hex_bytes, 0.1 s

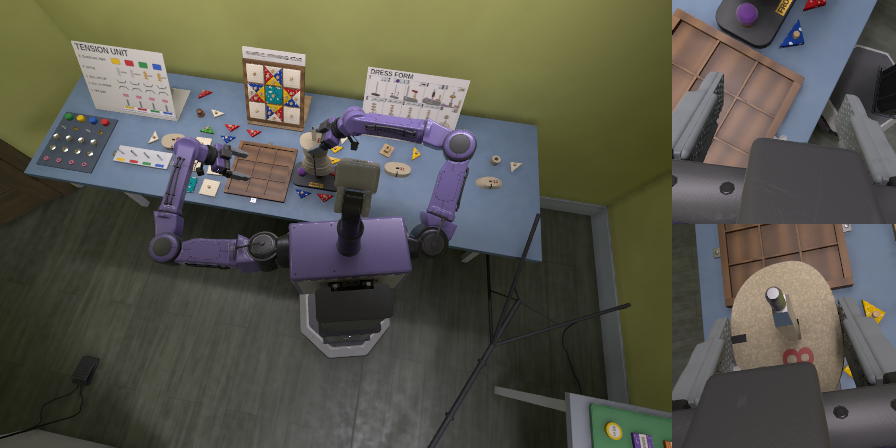R -87 1047 732, -69 71 13, 18 0 98, 80. L -345 1083 649, 70 71 11, 16 0 -99, 89. Base. Camera 1331, -1 93 36, 100 1 0

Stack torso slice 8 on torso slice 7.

7BF7F483B8008008004278008008008008008000ED800800800
